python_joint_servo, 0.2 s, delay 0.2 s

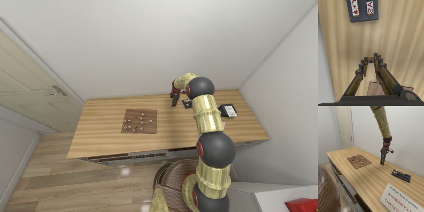R joints -20 41 29 68 1 43 -98, 674 235 934, -1 1 -100, -89 -45 1, 19. Torso joints 355. Base. Camera 49 214 1833, 53 14 -84, 26 -96 0
arm.servo_j([-0.344, 0.712, 0.510, 1.179, 0.014, 0.743, -1.704])
arm.gripper.move(0.019)
torso.move(0.355)
base.move(0.000, 0.000, 0.000)

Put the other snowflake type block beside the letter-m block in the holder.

arm.servo_j([-0.179, 0.837, 0.436, 1.033, 0.010, 0.830, -1.898])
arm.gripper.move(0.013)
